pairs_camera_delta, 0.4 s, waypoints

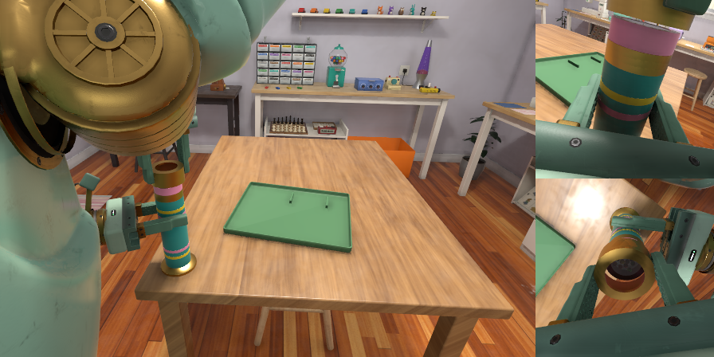R -177 -14 521, -2 89 45, -73 29 -62, 56. L -170 63 565, 92 -16 36, 40 42 -81, 48. Camera 1192, 2 -89 -45

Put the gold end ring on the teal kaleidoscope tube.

R: position x=-3 y=+4 z=+2 grip=-6 | L: position x=+0 y=+0 z=+0 rotation rx=-0.2 ry=-0.2 rz=+0.5 grip=-6
